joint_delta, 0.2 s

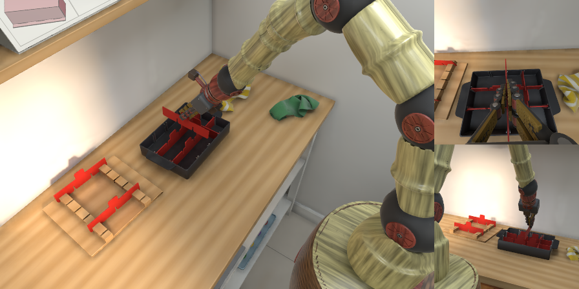R joints 15 18 35 94 106 12 59, 725 -124 138, 62 4 -78, 7 -100 0, 2. Torso joints 313. Camera 145 492 927, 39 -54 -74, -80 -60 1

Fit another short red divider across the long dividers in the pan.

R500497527481520501481498
